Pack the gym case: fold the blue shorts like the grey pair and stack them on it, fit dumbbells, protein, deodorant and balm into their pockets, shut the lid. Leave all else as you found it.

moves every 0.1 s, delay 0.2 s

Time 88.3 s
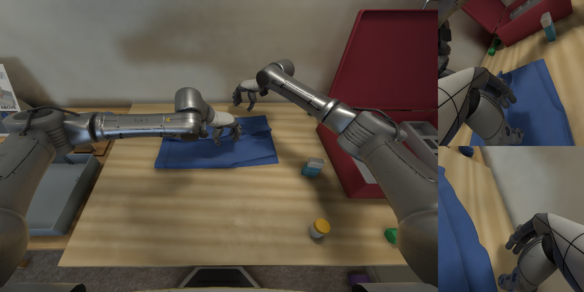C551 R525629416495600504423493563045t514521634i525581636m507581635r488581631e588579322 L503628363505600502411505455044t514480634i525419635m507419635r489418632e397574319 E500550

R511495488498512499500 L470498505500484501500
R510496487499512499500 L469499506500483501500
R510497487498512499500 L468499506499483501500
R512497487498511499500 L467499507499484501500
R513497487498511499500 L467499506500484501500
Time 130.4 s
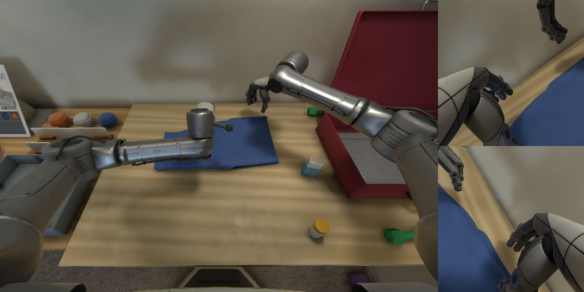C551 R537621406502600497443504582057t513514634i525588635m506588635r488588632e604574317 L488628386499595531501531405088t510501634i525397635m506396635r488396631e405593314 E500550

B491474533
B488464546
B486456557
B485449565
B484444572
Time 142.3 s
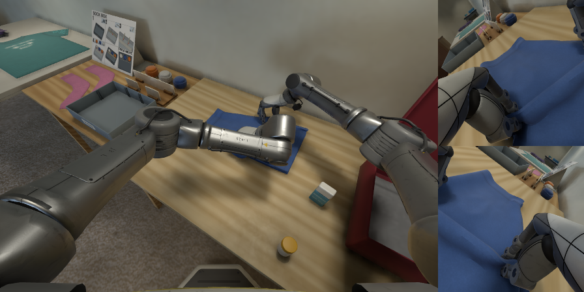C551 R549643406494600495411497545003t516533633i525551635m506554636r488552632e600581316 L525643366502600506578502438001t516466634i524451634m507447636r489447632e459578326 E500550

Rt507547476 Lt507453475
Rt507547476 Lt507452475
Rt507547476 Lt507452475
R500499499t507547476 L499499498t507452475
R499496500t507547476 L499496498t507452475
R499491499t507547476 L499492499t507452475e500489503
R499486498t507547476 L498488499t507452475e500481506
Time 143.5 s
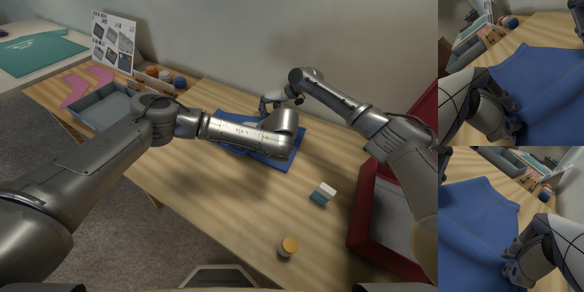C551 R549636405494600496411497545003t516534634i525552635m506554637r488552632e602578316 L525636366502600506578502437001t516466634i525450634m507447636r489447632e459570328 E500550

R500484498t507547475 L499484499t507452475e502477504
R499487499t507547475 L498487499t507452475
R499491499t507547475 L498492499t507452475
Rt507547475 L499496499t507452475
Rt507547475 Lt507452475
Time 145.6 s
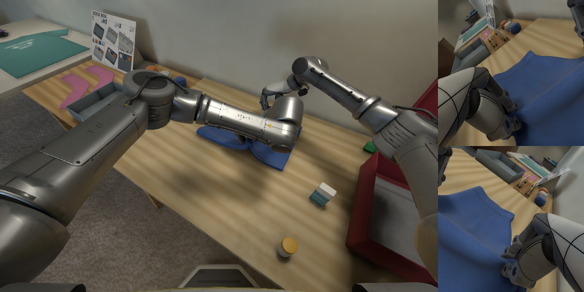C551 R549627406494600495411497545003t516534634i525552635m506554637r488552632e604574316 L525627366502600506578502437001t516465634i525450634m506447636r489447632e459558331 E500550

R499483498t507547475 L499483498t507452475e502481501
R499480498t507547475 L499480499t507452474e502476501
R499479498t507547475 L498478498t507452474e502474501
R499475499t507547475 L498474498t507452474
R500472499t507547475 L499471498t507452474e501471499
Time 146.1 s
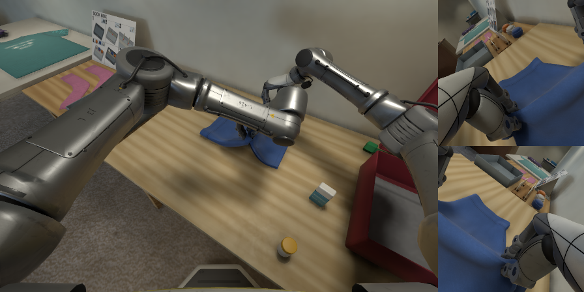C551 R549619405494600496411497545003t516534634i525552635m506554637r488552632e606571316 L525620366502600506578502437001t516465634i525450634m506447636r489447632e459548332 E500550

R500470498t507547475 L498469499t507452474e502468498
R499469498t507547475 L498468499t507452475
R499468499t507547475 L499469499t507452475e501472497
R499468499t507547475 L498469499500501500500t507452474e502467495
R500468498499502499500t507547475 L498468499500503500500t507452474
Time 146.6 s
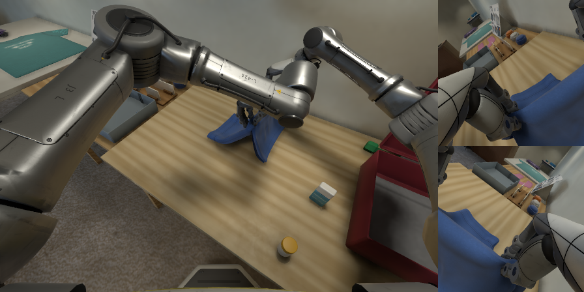C551 R549604405494600496411496545003t516534634i525552635m506554637r488552632e607564317 L524604366502600506578502437001t516465634i525450634m506447636r489447632e459532331 E500550

R501469496499504499500t507547475 L497469498500504500500t507452474
R501466496500506500500t507547475 L496468499500505500500t507452474
R502467494500506500500t507547475 L495468499500506500500t507452474
R502467492500506500500t507547475e506483498 L494468499499507500500t507452474e489480497
R503467492500506500500t507546475 L493469499499507500500t507452474
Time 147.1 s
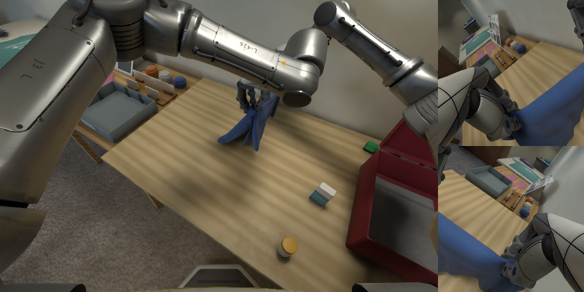C551 R550588404494600495414497551003t516534634i525552635m506554637r488552632e610556317 L523588366502600506574502432001t516465634i525450634m506447636r489447632e456519329 E500550

R503468491500506500500t507546475 L493470499500506500500t507452474
R503471491500507500500t507546476 L493473500500506500500t507452474
R503473491500507500500t507546476 L493474501500507500500t507452474
R503476491500508500500t507546476 L493476500500509500500t507452474
R502477489499510500500t507546476 L493478500500510500500t507453474
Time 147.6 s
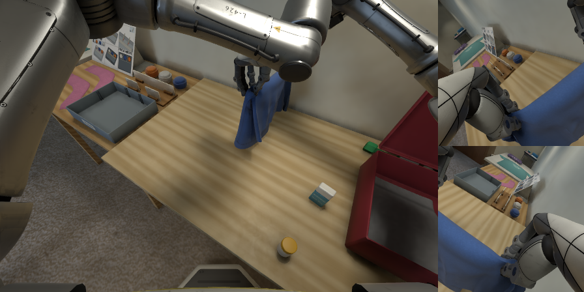C551 R552573400493600496421497561003t516534634i525552635m506554637r488552632e615549314 L521573366503600505565502424001t516465634i525450634m506447636r489447632e450509328 E500550

R502478488499511499500t507546476 L493479500499511500500t507453474
R503479488500511499500t507546476 L493479500499511499500t507453474
R502479487500511500500t506546476 L493480500500511499500t507453474
R502481486499511500500t506546476 L493481501500511500500t507453475
R502482486499511500500t506546476 L493482502499511500500t507453475e485494496
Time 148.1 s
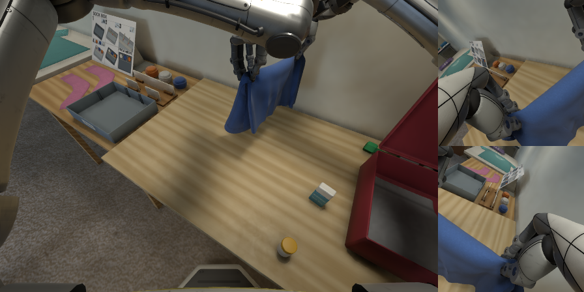C551 R554562395493600497434498575002t516535634i525552635m506554637r488552632e620543310 L518562367504600504549501413001t516465634i525450634m506447636r489447632e441504326 E500550

R503484487499511499500t506546476e506488493 L493484502499511500500t507453475
R502486487499510499500t506546476 L494486502500510499500t507453475
R502487488500509500500t506546476 L494487502500509499500t507453475
R501490489500508500500t506546476 L494490501500508500500t507453475
R501491490500506500500t506546476 L495491501500507500500t507453475
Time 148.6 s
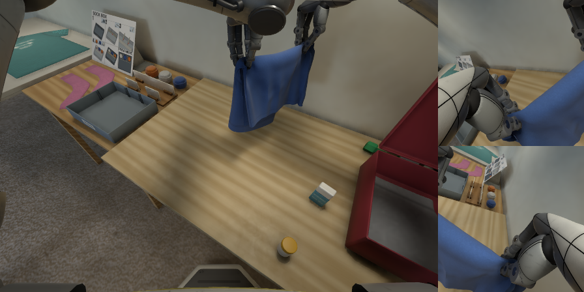C551 R556554389493600497450499586002t516535634i525552635m506554637r488552632e624537305 L515554369505600502531501405001t516465634i525450634m506447636r489447632e432500324 E500550

R501493491499505499500t506546476 L496493500499505499500t507453475
R501494493499504499500t506546476 L496495500499504499500t507453475
R500495494500503500500t506546476 L496496500500503500500t507453475
R499496496500502500500t506546476 L497497500500502500500t507453475
R500498497t506546476 Lt507453475
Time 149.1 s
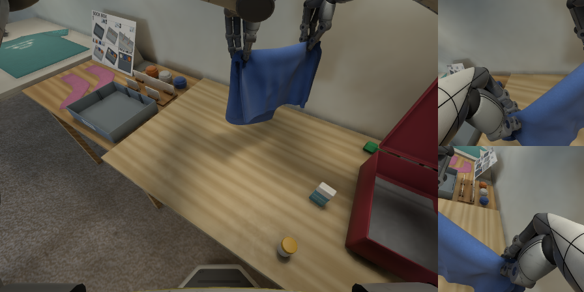C551 R557550385493600498459499591002t516535634i525552635m506554637r488552632e627534303 L513550370506600501521500402001t516465634i525450634m506447636r489447632e428500324 E500550

Rt506546476 L498499499500501500500t507453475
Rt506546476 Lt507453475
Rt506546476 Lt507453475
Rt506546476 Lt507453475
Rt506546476 Lt507453475
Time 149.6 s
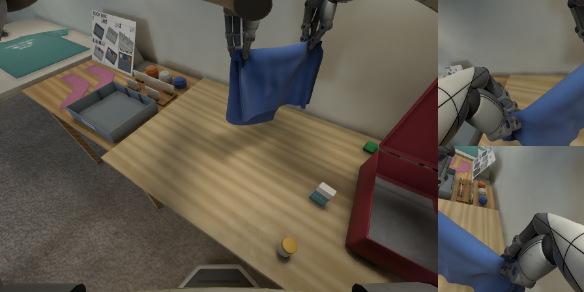C551 R557550384493600498460500592002t516535634i525552635m506555637r488552632e627534302 L513550370505600501519500402001t516465634i525450635m506447636r489447632e427500323 E500550

Rt506546476 Lt507453475
Rt506546476 Lt507453475
Rt506546476 Lt507453475
Rt506546476 Lt507453475
Rt506546476 Lt507453475
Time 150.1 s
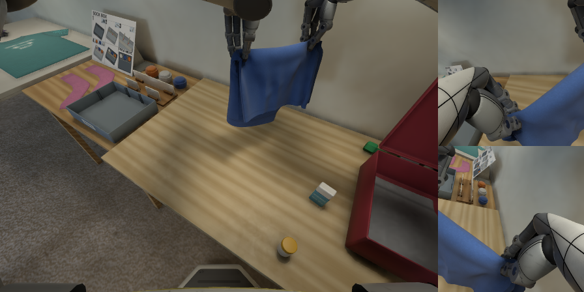C551 R557550384493600498460500592002t516535634i525552635m506555637r488552632e627534302 L513550370505600501519500402001t516465634i525449635m506447636r489447632e427500323 E500550

Rt506546476 Lt507453475
Rt506546476 Lt507453475 B500501496
Rt506546476 Lt507453475 B501502488
Rt506546476 Lt507453475 B502504476
Rt506546476 Lt507453475 B502506465
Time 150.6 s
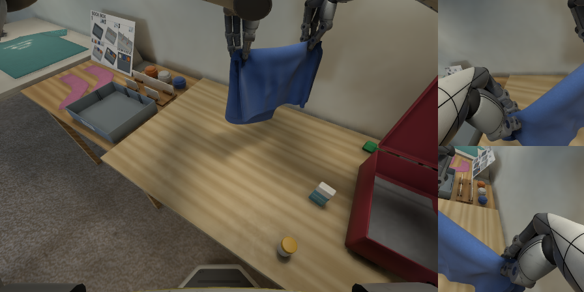C551 R557550384494600498460500592002t516535634i525552635m506555637r488552632e627534303 L513550370505600501519500402001t516465634i525449635m506447636r489447632e426500323 E500550

Rt506546476 Lt507453475 B503508454
Rt506546476 Lt507453475 B504510445
Rt506546476 Lt507453475 B504511437
Rt506546476 Lt507453475 B505512430
Rt506546476 Lt507453475 B506513425
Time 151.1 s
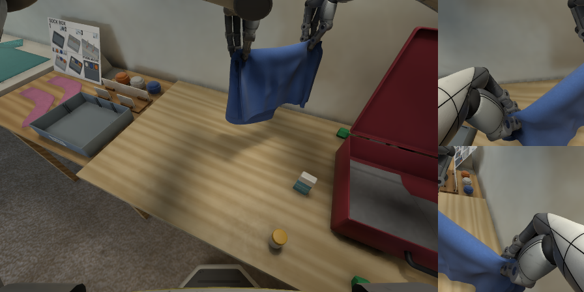C551 R557550384493600498460500592002t516535634i525552635m506555637r488552632e626534305 L513550370505600501519500402001t516465634i525449635m506447636r489447632e425500322 E500550

Rt506546476m499482490 Lt507453475 B506514422
Rt506546476 Lt507453475 B506514421
Rt506546475 Lt507453475 B506513421
Rt506546475 Lt507453475 B505513422
Rt506546475 L499498498t507453475 B505513426
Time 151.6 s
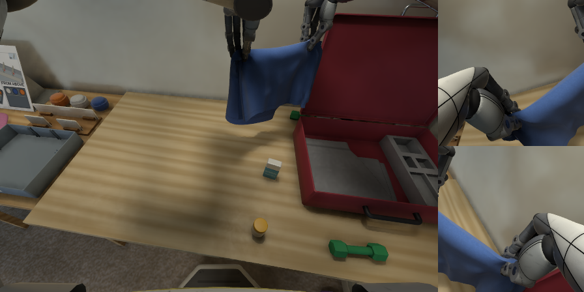C551 R557550384493600498460500592002t516536634i525552635m507555637r488552632e625534306 L513550370505600501519500402000t516464634i525449635m506447636r489447632e424500321 E500550

Rt506546475 Lt507453475 B505512433
Rt506546475 Lt507454475 B504510439
Rt506546475 Lt507454475 B503509448
Rt506545475 Lt507454475 B503508457
Rt506545475 Lt507454475 B503506468
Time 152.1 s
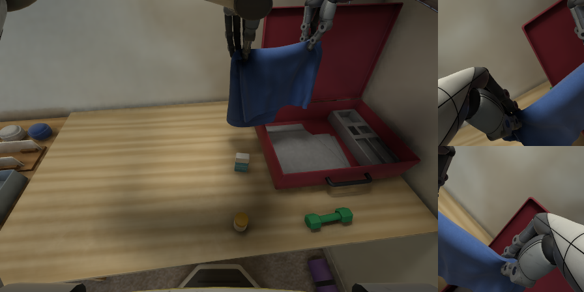C551 R557550384493600498460500592002t516536634i526552635m507555637r488552632e626534305 L513550370505600501519500402000t516464634i525449635m506446637r489448632e425500322 E500550

Rt506545475 Lt507454475 B502503479
Rt506545475 Lt507454475 B500501491
Rt506545475 Lt507454475
Rt506545475 Lt507454475
Rt506545475 Lt507454475
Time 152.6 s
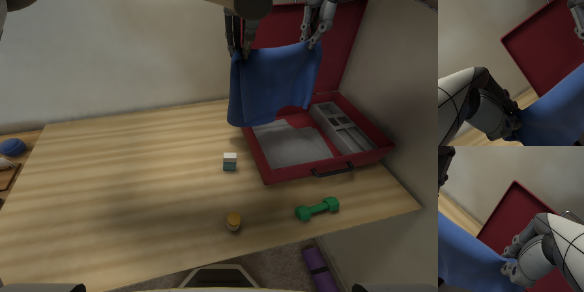C551 R557550384493600498460500592002t516536634i526552635m507555637r488552632e627534302 L513550370505600501519500402000t516464634i525449635m506446637r489448632e427500323 E500550

Rt506545475 Lt507454475
Rt506545475 Lt507454475
Rt506545475 Lt507454475
R499498498t506545475 Lt507454475
Rt506545475 Lt507454475
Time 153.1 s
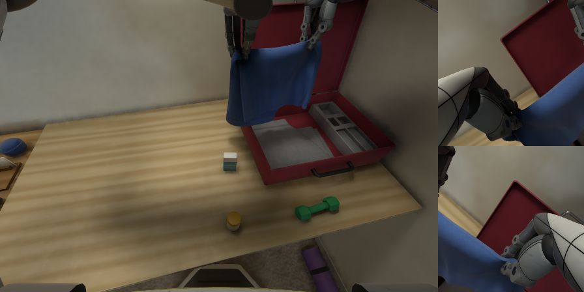C551 R557550384493600498460500592002t516536634i526552635m507555637r488552632e627534302 L513550370505600501519500402000t516464634i525449635m506446637r489448632e427500323 E500550

Rt506545475 Lt507454475
Rt506545475 Lt507454475
Rt506545475 Lt507454475
Rt506545475 Lt507454475
Rt506545475 Lt507454475
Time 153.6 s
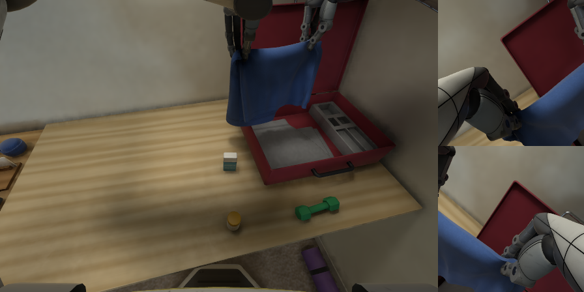C551 R557550384493600498460500592002t516536634i526552635m507555637r488552632e627534302 L513550370505600501519500402000t516464634i525449635m506446637r489448632e427500323 E500550

Rt506545475 Lt507454475
Rt506545475 Lt507454475
Rt506545475 Lt507454475
Rt506545475 Lt507454475
Rt506545475 Lt507454475
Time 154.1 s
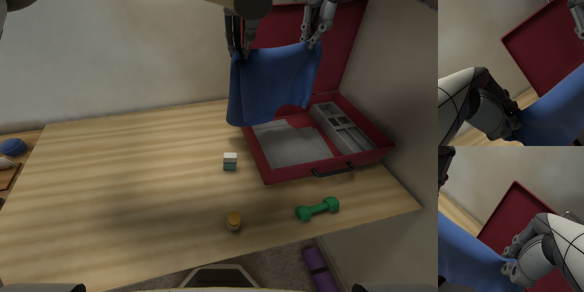C551 R557550384493600498460500592002t516536634i526552635m507555637r488552632e627534302 L513550370505600501519500402000t516464634i525449635m506446637r489448632e427500323 E500550

Rt506545475 Lt507454475
Rt506545475 Lt507454475
Rt506545475 Lt507454475
Rt506545475 Lt507454475
Rt506545475 Lt507454475
Rt506545475 Lt507454475
Rt506545475 Lt507454475
Rt506545475 Lt507454475
Rt506545475 L499499499t507454475
R500498499t506545475 L500499499t507454475
R502498499t506545475 L502499500t507454475
R505499499t506545475 L504499500t507454475
R507499500t506545475 L506499501t507454475
R509498501500501500500t506545475 L508498502500501500500t507454475
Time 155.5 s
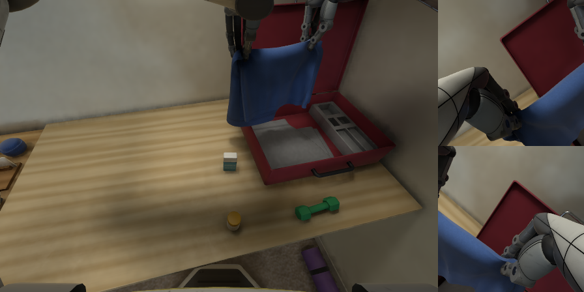C551 R558550384494600498460500592002t516536634i526552635m507555637r488552632e627534302 L514550370505600501519500402000t516464634i525449635m506446637r489448632e428500324 E500550

R510498502t506545475 L510498504t507454475
R512498503500501500500t506545475 L511499505t507454475
R514498504500501500500t506545475 L512499505501501500500t507454475
R516498505t506545475 L514498506t507454475
R516498505500502499500t506545475 L515498506500502499500t507454475
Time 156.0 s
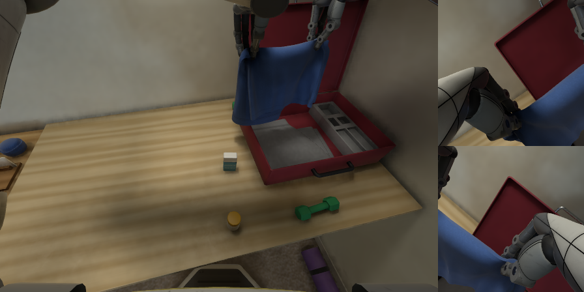C551 R563550386493600498461499592002t516536634i526552635m507555637r488552632e629534300 L519550373505600500519499402000t516464634i525449635m506446637r489448632e433501325 E500550

R516498505t506545475 L515498507t507454475
R514498506501502500500t506545475 L513498508t507454475
R513498506t506545475 L512498507501501500500t507454475
R512498506500501500500t506545475 L512498507501502500500t507454475
R512498506500501499500t506545475 L511498507t507454475
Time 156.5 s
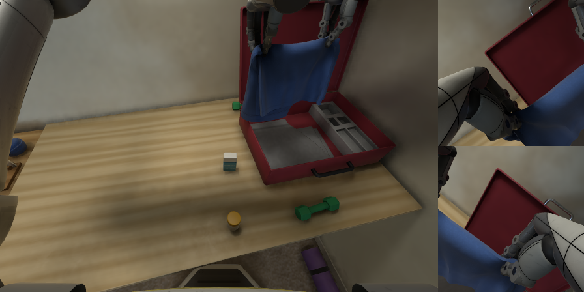C551 R571550389493600498463500593002t516536634i526552635m507555637r488552632e630534299 L527550377506600500517499401000t516464634i525449635m506446637r489448632e441502326 E500550

R511498507500502499500t506545475 L509498508t507454475
R510498507t506545475 L508499508501502500500t507454475
R508498507500502500500t506545475 L507499508t507454475
R507498507t506545475 L506499507t507454475
R506498506501501499500t506545475 L505498507500501499500t507454475e511502499
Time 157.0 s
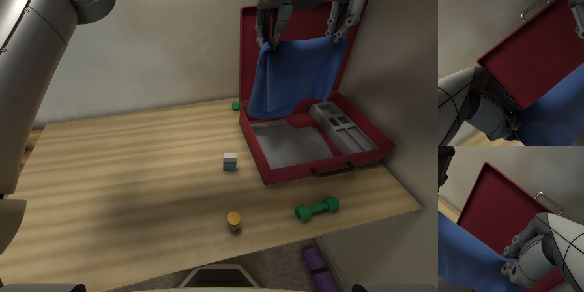C551 R579550394493600498465500594002t516536634i526553635m507555637r488552632e629534299 L534550382505600500514500401000t516464634i525449635m506446637r489448632e448504326 E500550

R505498506501501499500t506545475 L505499507t507454475
R504499507t506545475 L503499508501501500500t507454475
R503501508500501500500t506545475 L502499509501501500500t507454475
R502504508t506545475 L502501509t507454475
R502507508t506545475 L501505509t507454475
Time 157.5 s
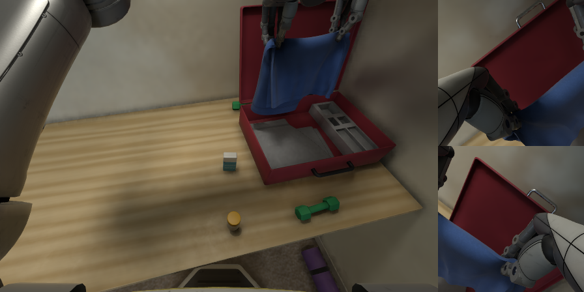C551 R582550398494600498467499594002t516536634i526552635m507555637r488552632e628534301 L537550387505600500512499401000t516464634i525449635m506446637r489448632e453505326 E500550

R501509508t506545475 L500508510t507454475
R501510509t506545475 L500510510t507454475
R501511510t506545475 L500512510t507454475
R500512510t506545475 L499513510t507454475
R498511509t506545475 L499512508t507454475
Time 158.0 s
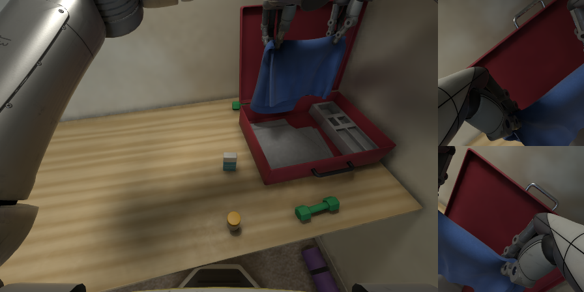C551 R584554403493600498468500595002t516536634i526552635m507555637r488552632e626536304 L539554393505600500512500401000t516464634i525449635m506446637r489448632e457509326 E500550

R498511508t506545475 L498512507t507454475
R498511507t506545475 L497512507t507454475
R497511507t506545475e494504505 L496512507t507454475
R497511506t506545475 L496512506t507454475e505510502
R497511506t506545475 L496512506t507454475
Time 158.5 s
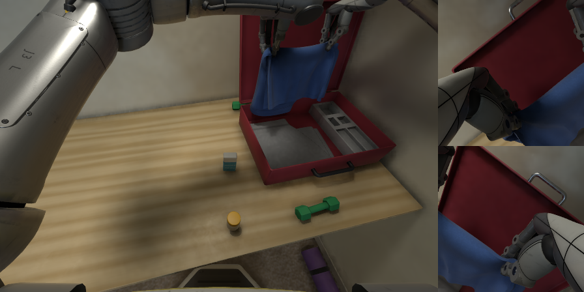C551 R584562409493600498468500595002t516536634i526552635m507555637r488552632e623540307 L539561398505600500512500401000t516464634i525449635m506446637r489448632e459514328 E500550

R497512505t506545475 L497512505t507454475
R497513503t506545475 L497513504t507454475
R498513501t506545475 L497513502t507454475
R499513499t506545475 L497513499t507454475
R500512497t506545475 L498513497t507454475
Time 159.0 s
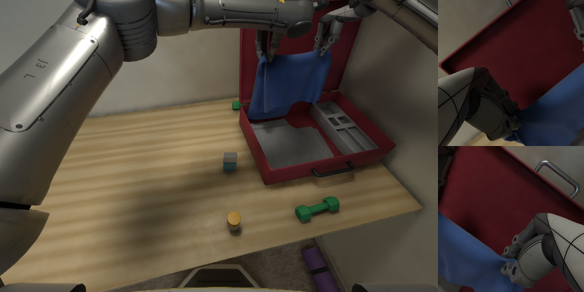C551 R583569413494600498468500595002t516536634i526552635m507555637r488552632e621542309 L538569402505600500512500401000t516464634i525449635m506446637r489448632e460519329 E500550

R500512496t506545475 L499513496t507454475
R500512496t506545475 L499514496t507454475
R500512496t506545475 L498513496t507454475e502507501
R500512495t506545475 L498512495t507454475
R500511493t506545475 L499511493t507454475
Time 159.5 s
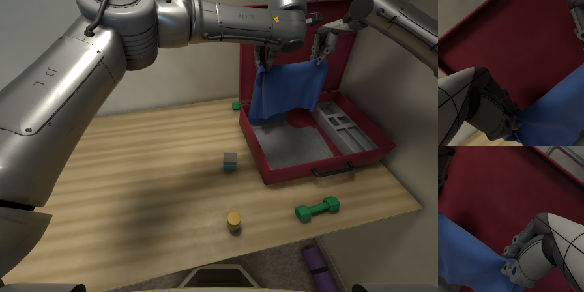C551 R583577412494600498468499595002t516536634i526552635m507555637r488552632e622546307 L538577402505600501512500401000t516464634i525449635m506446637r489448632e459523330 E500550

R500510492t506545475 L500512492t507454475
R501511492t506545475 L501512491t507454475
R501511492t506545475 L501512491t507454475
R500511490t506545475 L501511491t507454475
R500510489t506545475 L501510489t507454475
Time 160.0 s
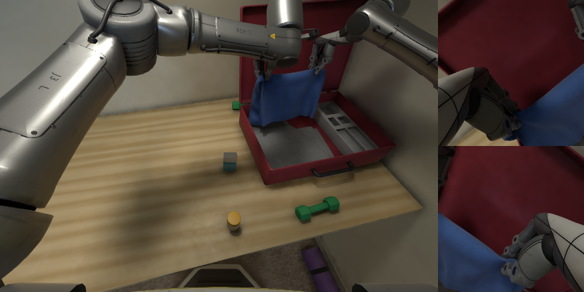C551 R584583409494600499468499595002t516536634i526553635m507555637r488552632e625550305 L538584399505600501512500401000t516464634i525449635m506446637r489448632e458526331 E500550

R501510488t506545475 L502509488t507454475
R502509488t506545475 L502509487t507454475
R501508488t506545475 L501509488t507454475
R500506489t506545475 L500507489t507454475
R499505490t506545475 L500506490t507454475e502502500
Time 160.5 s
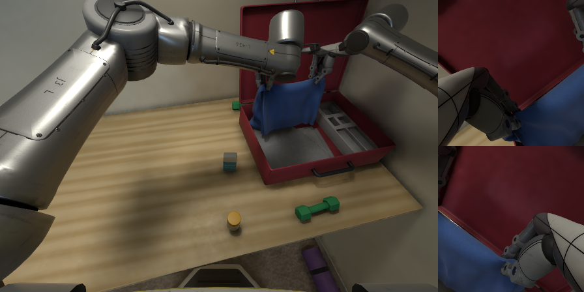C551 R585590404494600499468499595002t516536634i526552635m507555637r488552632e629553300 L540590394506600501512500401000t516464634i525449635m506446637r489448632e457529331 E500550

R500503492t506545475 L500504491t507454475
R501502493t506545475 L500503492t507454475
R501502494t506545475 L499502494t507454475
Rt506545475 L499501496t507454475
R499499498t506545475 Lt507454475
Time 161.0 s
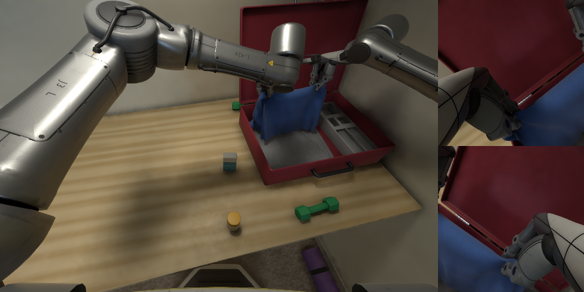C551 R585594400494600499468499595002t516536634i526552635m507555637r488552632e632554296 L541594389506600501512500401000t516464634i525449635m506446637r489448632e456530332 E500550

Rt506545475 Lt507454475
Rt506545475 Lt507454475
Rt506545475 Lt507454475
Rt506545475 Lt507454475
Rt506545475 Lt507454475
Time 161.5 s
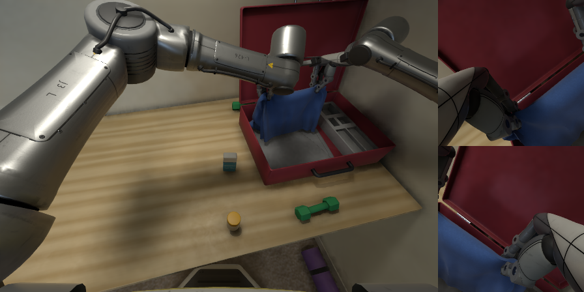C551 R585594399494600498468499595002t516536634i526552635m507555637r488552632e633554295 L541595389505600501512500401000t516464634i525449635m506446637r489448632e456530332 E500550

Rt506545475 Lt507454475
Rt506545475 Lt507454475
Rt506545475 Lt507454475
Rt506545475 Lt507454475
Rt506545475 Lt507454475
Rt506545475 Lt507454475
R500499498501500500500t506545475 L498499499501501500500t507454475
R500499498502500501500t506545475 L498499498502501500500t507454475
R500499498504500501500t506545475 L499499498503500500500t507454475
R499500498505500501500t506545475 L499499497504500501500t507454475
R499501497505501502500t506545476 L499500497505500501500t507454475
R500500497505501502500t506545476 L499501497506500500500t507454475
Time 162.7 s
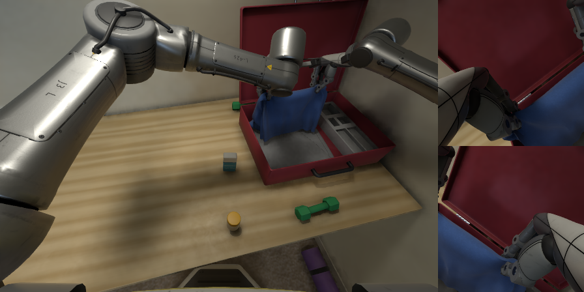C551 R586594399493600502468496595002t516536634i526553635m507555637r488552632e634555294 L541595389505600503511502401000t516464634i525449635m506446637r489448632e456530332 E500550

R500500496505500502500t506545476 L499501496506500500500t507454475
R500500496506500502500t506545476 L499501496506500501500t507454475
R501502496506500502500t506545476 L499501496507500501500t507454475
R501502496506500502500t506545476 L500502496507501501500t507454475
R500501495506500502500t506545476 L500503496506501500500t507454475
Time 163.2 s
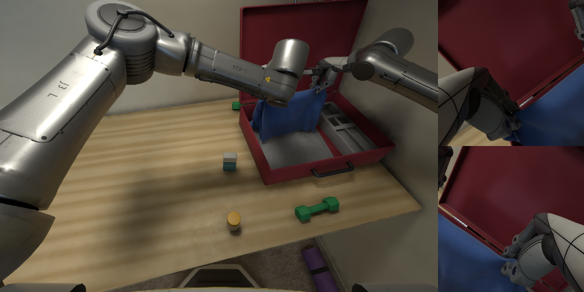C551 R586595399490599510468487594002t516536634i526553635m507555637r488552632e637558289 L541595388504599512512512401000t516464634i525449635m506446637r489448632e456531332 E500550

R500501495506500502500t506545476 L499503495506500500500t507454475e504501499
R500502495506500503500t506545476 L498502494506500501500t507454475
R500502494506500503500t506545476 L499501494506500501500t507454475
R501501492506500502500t506545476 L500501493506500501500t507454475
R501503490506500502500t506545476e505506487 L501503491506500500500t507454475
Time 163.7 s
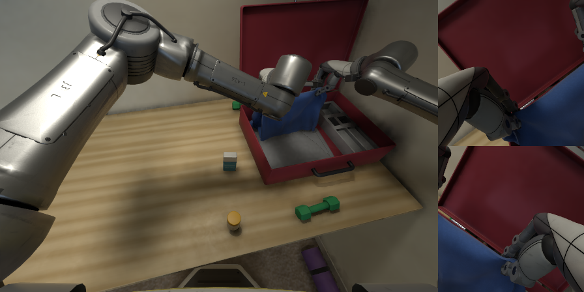C551 R586596397485596522469475592002t516536634i526553635m507555637r488552632e640561283 L541596387503597525511525404000t516464634i525449635m506446637r489448632e457530332 E500550

R501503489506500502500t506545476 L501503489506500500500t507454475
R502503488505500502500t506545476 L501503488506500501500t507454475
R502503488505500502500t506544476 L501503489505500501500t507454475
R501502490504500501500t506544476 L501502490504500501500t507454475
R500501492503500501500t506544476 L500501492503500500500t507454475
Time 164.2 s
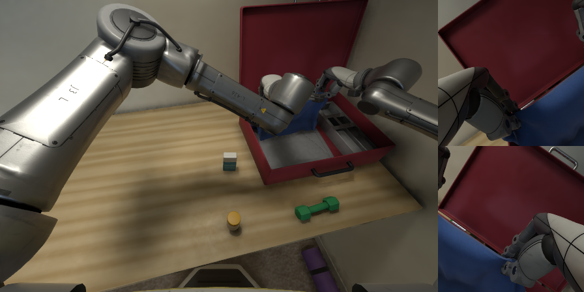C551 R587598393482593532470464588001t516537634i526553635m507555638r488552632e643564275 L542598383502593536510536407000t516464634i525449635m506446637r489448632e459533332 E500550

R500500495t506544476 L499501494502500500500t507454475
R499500496501500501500t506544476 Lt506454475
Rt506544476 Lt506454475
Rt506544476 L499499498t506454475
Rt506544476 Lt506454475
